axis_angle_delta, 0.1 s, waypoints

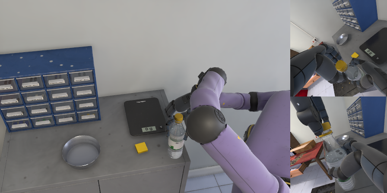R 467 66 112, -28 82 -50, 94 34 3, 50, tips 21 10 106, 26 76 106, 7 76 106. L 469 67 220, 0 0 -100, -69 -72 0, 43, tips 17 -11 105, 26 -70 106, 7 -70 106. Camera 179 756 997, 40 -62 -68, -83 -55 2

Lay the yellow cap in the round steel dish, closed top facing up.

right position: 0.0 0.1 -0.1; rotation: -0.30 0.95 -0.03 0.5; gripper: 3.5; thumb: 0.4 4.9 -2.2; index: 0.0 -3.7 -1.2; middle: 0.0 -2.1 -0.4
left position: 0.0 0.1 0.1; rotation: 0.00 0.01 -1.00 45.4; gripper: 4.3; thumb: 0.0 0.0 0.0; index: 0.0 0.0 0.0; middle: 0.0 0.1 0.0
